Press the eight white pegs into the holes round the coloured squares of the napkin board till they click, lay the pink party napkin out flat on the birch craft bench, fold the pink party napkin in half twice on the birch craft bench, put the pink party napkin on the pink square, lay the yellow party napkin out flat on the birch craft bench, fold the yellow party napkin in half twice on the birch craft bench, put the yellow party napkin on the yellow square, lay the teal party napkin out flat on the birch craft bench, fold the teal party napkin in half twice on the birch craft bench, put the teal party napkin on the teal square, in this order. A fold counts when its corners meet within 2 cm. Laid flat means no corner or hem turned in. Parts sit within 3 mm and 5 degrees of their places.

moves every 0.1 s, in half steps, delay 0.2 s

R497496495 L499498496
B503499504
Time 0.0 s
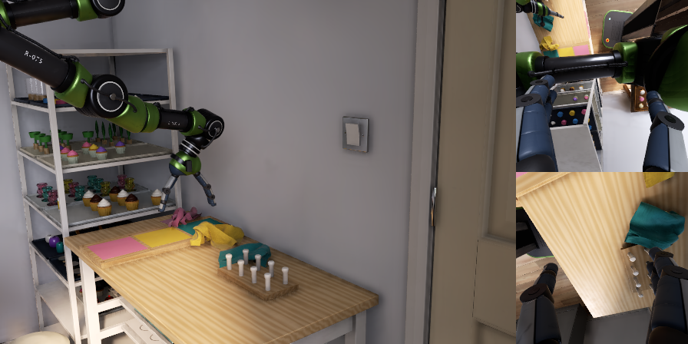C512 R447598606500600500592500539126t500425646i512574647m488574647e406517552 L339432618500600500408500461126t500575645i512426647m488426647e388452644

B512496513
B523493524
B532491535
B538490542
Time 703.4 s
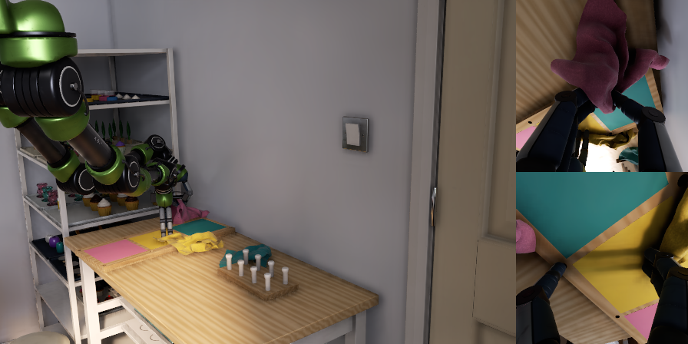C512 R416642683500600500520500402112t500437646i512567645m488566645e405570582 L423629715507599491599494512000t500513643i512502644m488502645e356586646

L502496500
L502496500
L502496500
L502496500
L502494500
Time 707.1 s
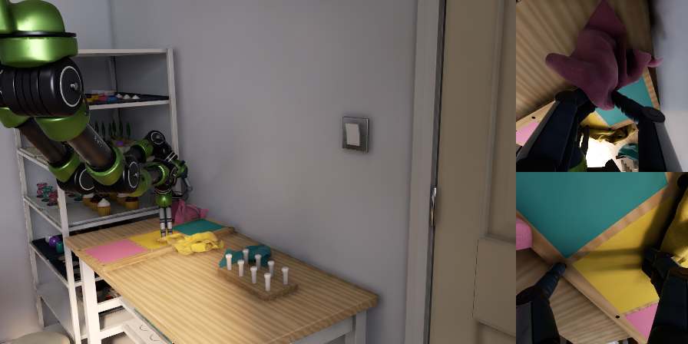C512 R416642683500600501520500402113t500436646i512566645m488566645e405570582 L423625715506599492599495512000t500513643i512502644m488502645e357586646

L502494500
Rt500501500 L502492500
L500490500
L500490500
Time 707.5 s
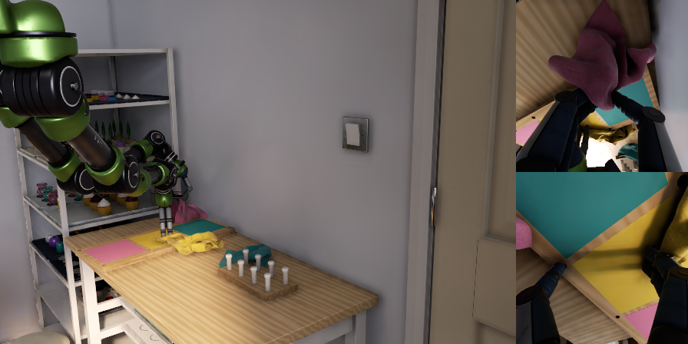C512 R416642683500600500520500402113t500436646i512567645m488566645e405570582 L423625715506599492599495512000t500513643i512502644m488502645e357586646

L502488498
L502488498
hold
L502490500
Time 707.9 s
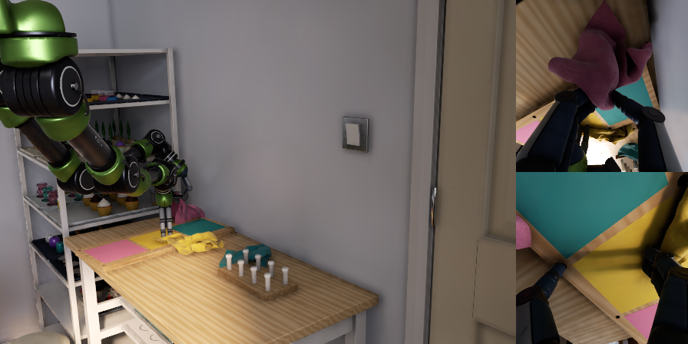C512 R416642683500600500520500402113t500436645i512567645m488566645e405570582 L423624715506599492599495512000t500513643i512502644m488502645e357586646

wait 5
L500490500
L500488500
L500486498
L500484498
L500482498
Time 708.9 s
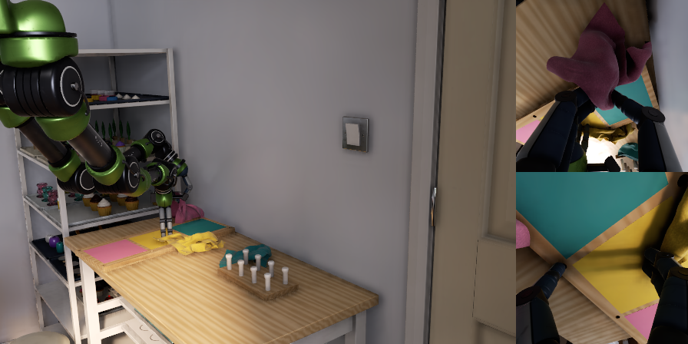C512 R416642683500600500520500402113t500436645i512567645m488566645e405570582 L423624715506599492599495512000t500513643i512502644m488501645e357586646

L500482500
hold
Lm500522485
hold
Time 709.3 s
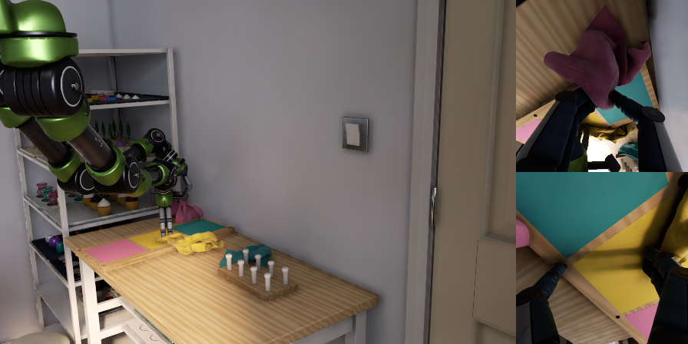C512 R416642683500600500520500402113t500437645i512567645m488566645e405571582 L423623715506600492599495512000t500513643i512502644m488501646e357586646

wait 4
L502482500
L502480500
L500478498
L500478498
L500478498
